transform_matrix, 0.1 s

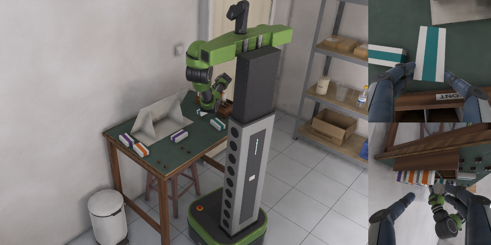R 431 -435 966, 27 84 -47, -96 19 -22, 57, tips 0 -38 146, 12 37 147, -12 37 147. L 434 -153 888, -10 40 -91, 99 -2 -11, 49, tips 0 32 144, 12 -34 146, -12 -34 147. Base. Camera -1218 1221 2168, 68 -48 -55, -57 -82 0
right matrix: 0.096 -0.959 0.268 0.431 -0.505 0.185 0.843 -0.435 -0.858 -0.216 -0.466 0.966; gripper: 0.057; thumb: 0.000 -0.038 0.146; index: 0.012 0.037 0.147; middle: -0.012 0.037 0.147
left matrix: 0.060 0.994 -0.096 0.434 0.918 -0.018 0.397 -0.153 0.392 -0.112 -0.913 0.888; gripper: 0.049; thumb: 0.000 0.032 0.144; index: 0.012 -0.034 0.146; middle: -0.012 -0.034 0.147
base: 0.000 0.000 0.000

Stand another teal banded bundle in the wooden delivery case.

right matrix: 0.096 -0.959 0.268 0.431 -0.505 0.185 0.843 -0.435 -0.858 -0.216 -0.467 0.966; thumb: 0.000 -0.037 0.146
left matrix: 0.057 0.966 -0.252 0.408 0.993 -0.030 0.110 -0.172 0.099 -0.257 -0.961 0.933; gripper: 0.034; thumb: 0.000 0.006 0.135; index: 0.012 -0.010 0.140; middle: -0.012 -0.010 0.141
